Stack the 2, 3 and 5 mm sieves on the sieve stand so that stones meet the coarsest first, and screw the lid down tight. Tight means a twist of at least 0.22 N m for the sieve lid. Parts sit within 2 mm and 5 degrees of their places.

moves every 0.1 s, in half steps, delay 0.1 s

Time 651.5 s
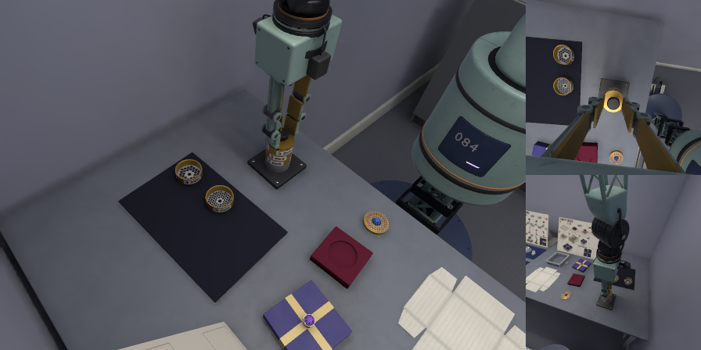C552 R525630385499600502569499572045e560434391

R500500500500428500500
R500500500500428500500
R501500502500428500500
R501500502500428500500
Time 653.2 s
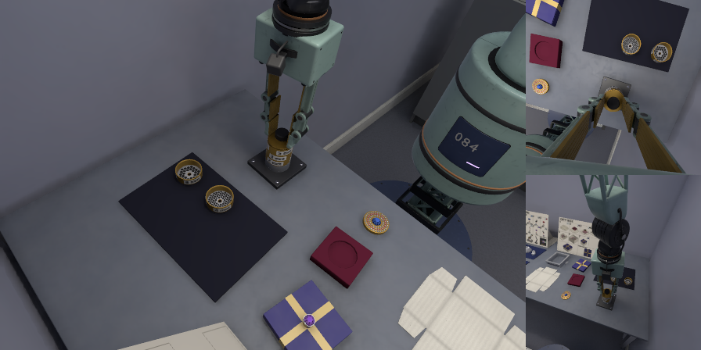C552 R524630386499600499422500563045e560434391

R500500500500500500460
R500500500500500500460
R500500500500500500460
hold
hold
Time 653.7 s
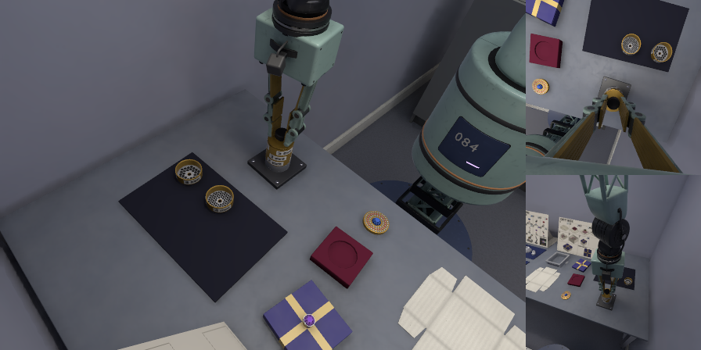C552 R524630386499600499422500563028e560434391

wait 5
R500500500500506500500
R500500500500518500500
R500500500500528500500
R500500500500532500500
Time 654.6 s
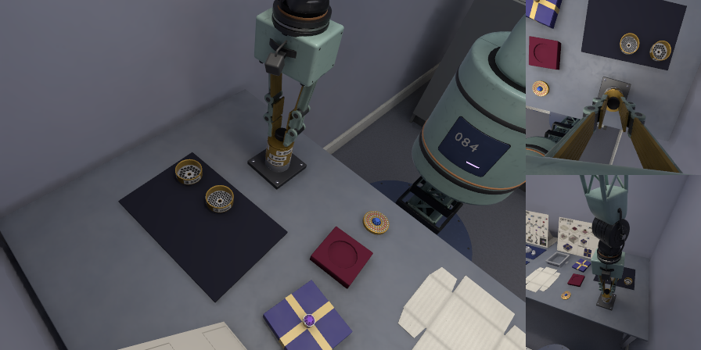C552 R524630386499600499428500569028e560434391

R500500500500532500500
R500500500500532500500
R500500500500532500500
R500500500500532500500
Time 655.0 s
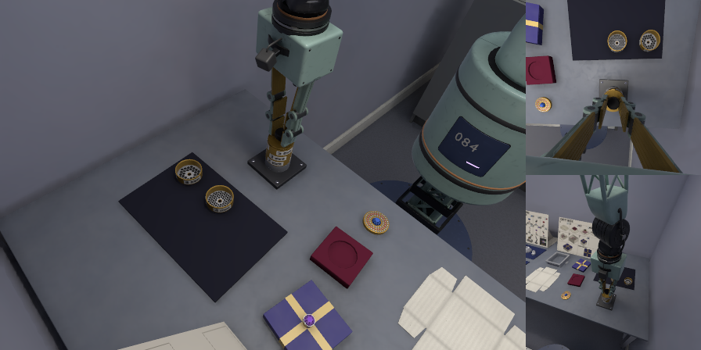C552 R524630386499600500446500584028e560435391

R500500500501532502500
R500500500501532502500
R500500500500532500500
R500500500500532500500
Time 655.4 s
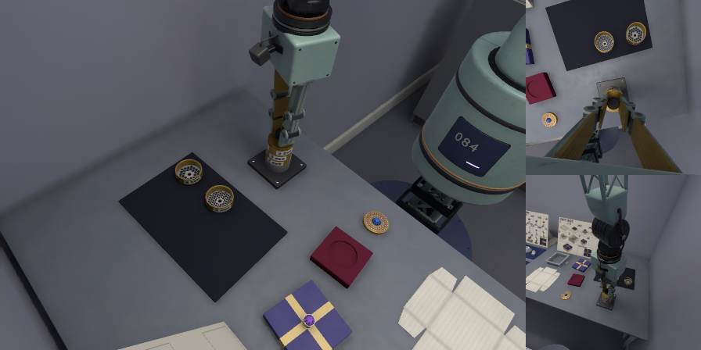C552 R524630386498600500467499594028e560434391

R500500500500530500500
R500500500500530500500
R500500500500532500500
R500500500500532500500
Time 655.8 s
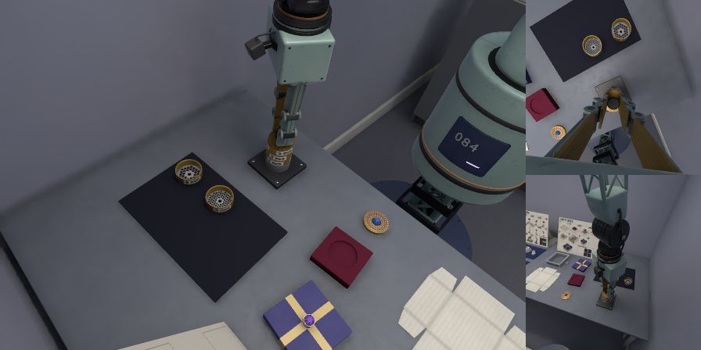C552 R524630385498600500486499599028e560434391

R500500500500532500500
R500500500500532500500
R500500500500526500500
hold
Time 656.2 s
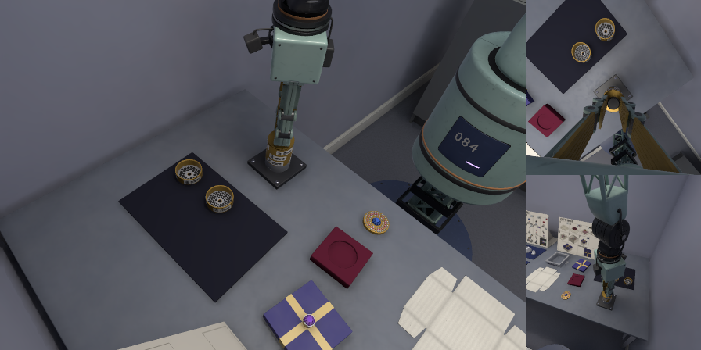C552 R525630385498600501510499600028e560434391

hold
hold
R500500500500514500500
R500500500501542502500
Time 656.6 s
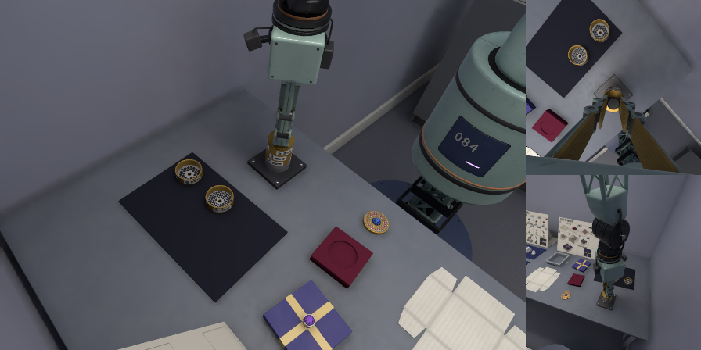C552 R525630385498600501516499599028e560434392

R500500500501564502500
R500500500500572500500
R500500500499572498500
R500500500500574500500
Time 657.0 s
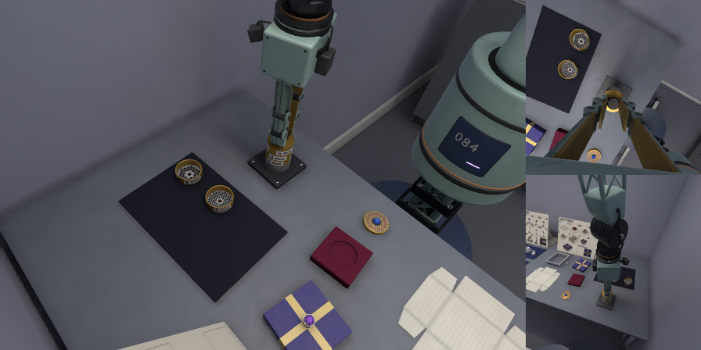C552 R525630385498600502552499585028e560434391

R500500500503574501500
R499500498501572502500
R500500500497572499500
R499500503500574500500
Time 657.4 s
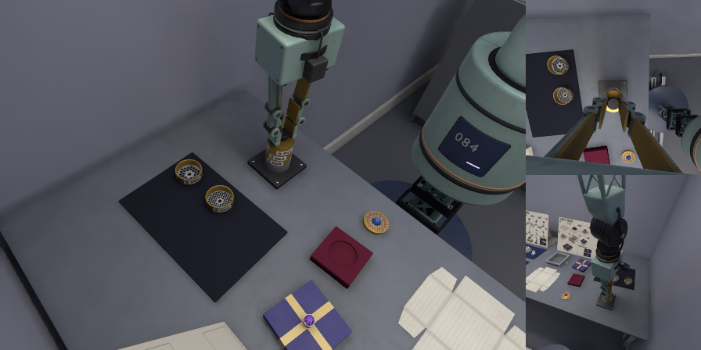C552 R525630385500600502591499541028e560435392

R499500503503574501500
R501500497501572502500
R502500496498574501500
R501500497498574501500
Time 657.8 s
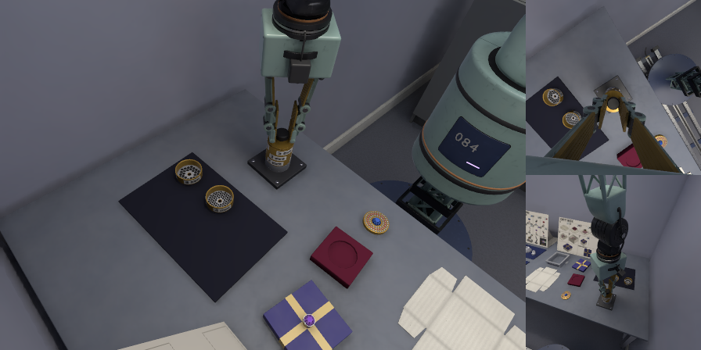C552 R525631384501600503599499489028e560435391

R501500497503574501500
R500500500500572500500
R498498501498572501500
R498498501499560503500
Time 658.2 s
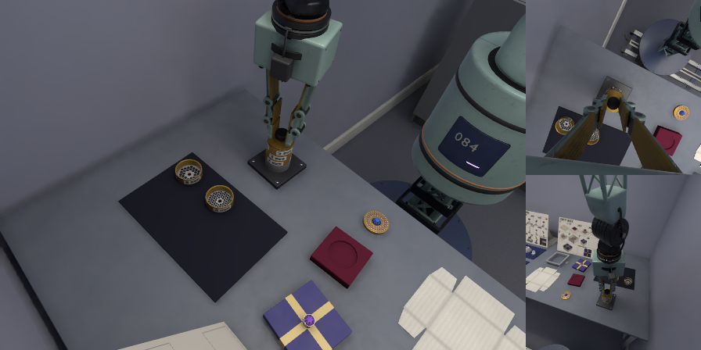C552 R524631384502600503580500440028e559435391

R498498501501532502500
hold
R500498500500500500500
hold
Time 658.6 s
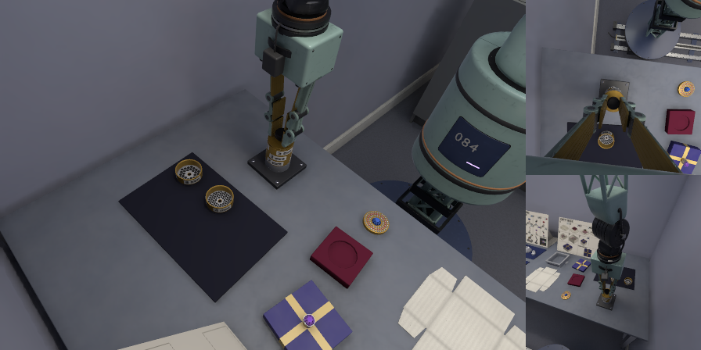C552 R524631384502600502566500425028e560435391

hold
R500500500500500500516
hold
hold
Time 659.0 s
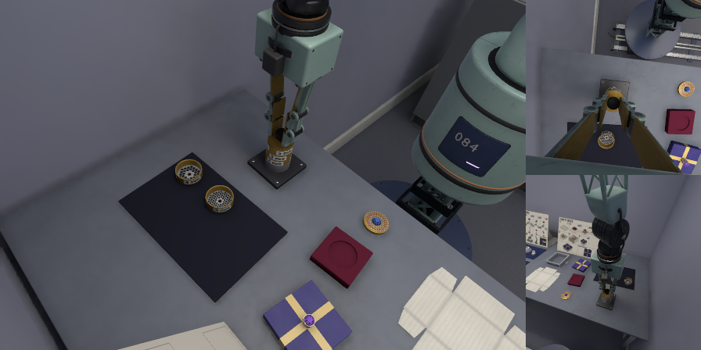C552 R524631384502600502566500425033e560435391

hold
hold
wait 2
R500500500500486500500
R500500500500460500500
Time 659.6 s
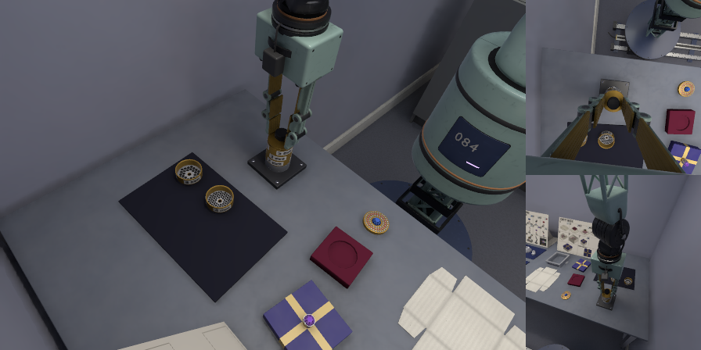C552 R524631384502600502566500425045e560435391

R500500500500438500500
R500500500500428500500
R500500500499426498500
R500500500499428498500
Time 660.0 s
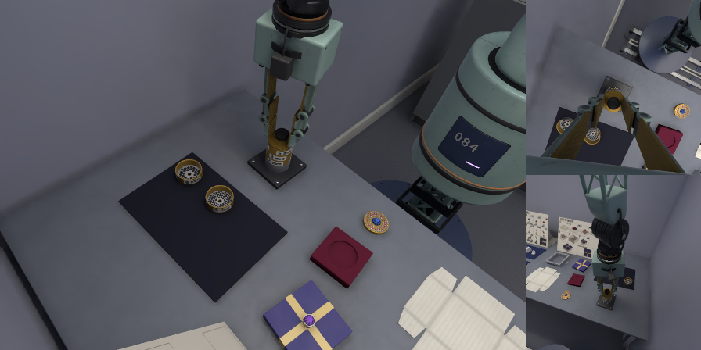C552 R524631384501600503592500461045e560435391

R500500500500428500500
R501500502500428500500
R501500502500428500500
R500500500500428500500
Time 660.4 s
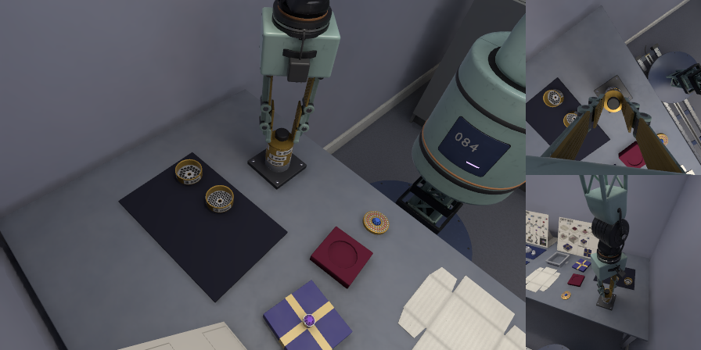C552 R525631385500600503599499513045e560435391

R502500499500428500500
R500500500499430498500
R500500500499430498500
R500500500500428500500
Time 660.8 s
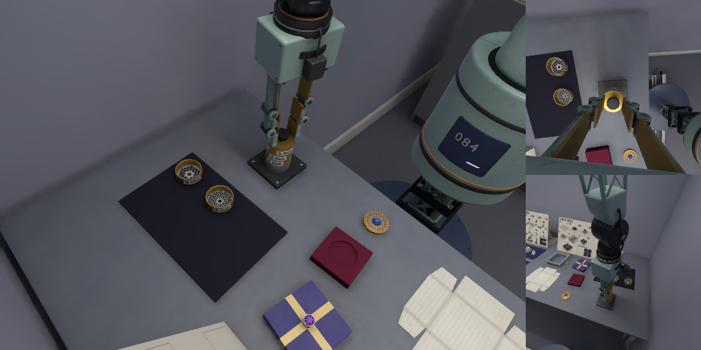C552 R525631385499600503583499556045e560434391

R500500500500426500500
R500500500500428500500
R500500500502430499500
R502500499502428499500
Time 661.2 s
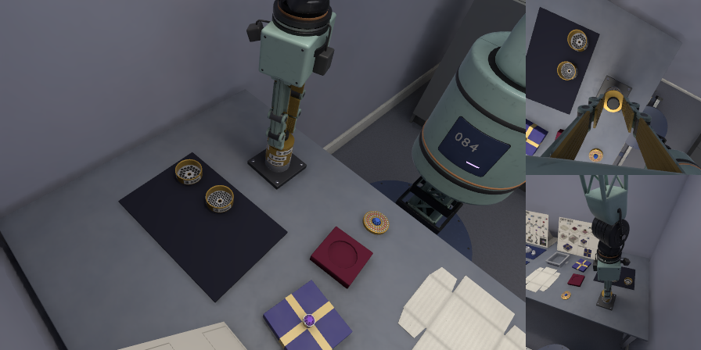C552 R525631385498600502543499590045e560434391

R500500500500428500500
R498500501499428498500
R500500500499428498500
R499500498500428500500
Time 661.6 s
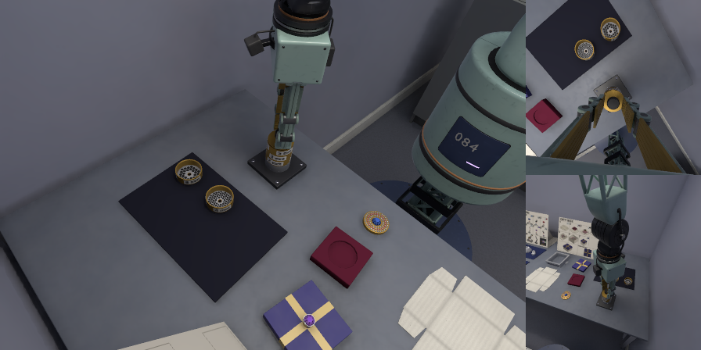C552 R524630386498600501492499600045e560435391

R500500500500430500500
R500500500500430500500
R500500500500446500500
R500500500500474500500
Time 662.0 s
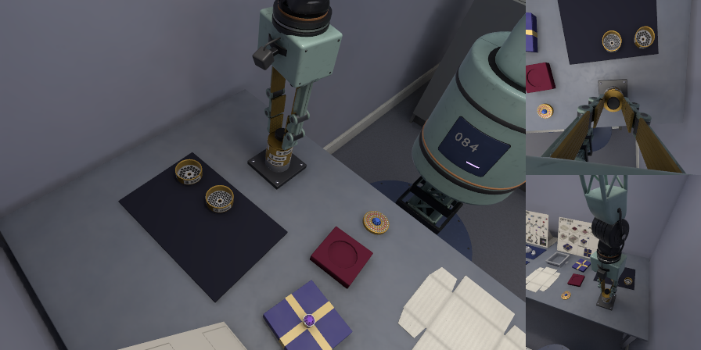C552 R524631385498600500439499579045e560435391

hold
hold
hold
R500500500500500500460
